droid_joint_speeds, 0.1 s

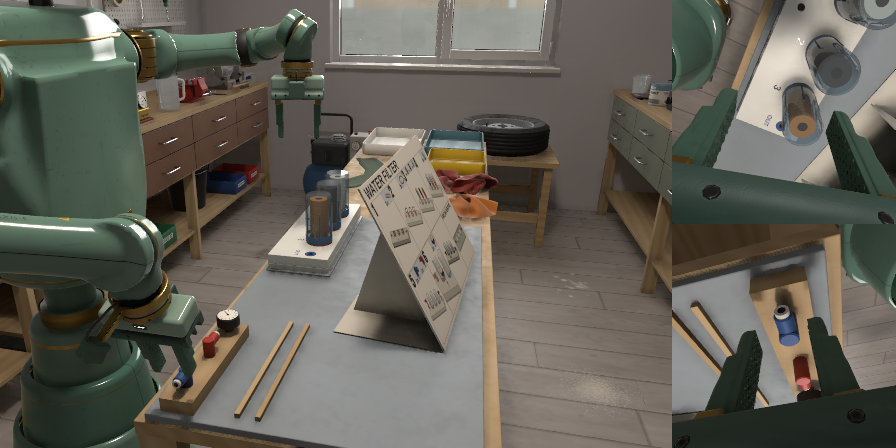R joints 62 69 -78 106 -110 74 101, 408 -301 91, 1 34 -94, -100 0 -1, 35. L joints 93 67 -79 118 136 -123 -163, 402 312 280, 0 0 -100, 98 22 0, 67. Torso joints 381. Base. Camera 773 -874 539, -22 91 -36, 97 23 0

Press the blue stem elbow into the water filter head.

[0.00, 0.00, 0.00, 0.00, 0.00, 0.00, 0.00, 0.68, 0.00, 0.00, 0.00, 0.00, 0.00, 0.00, 0.00, 0.39, 0.000, 0.000, 0.000, 0.00]
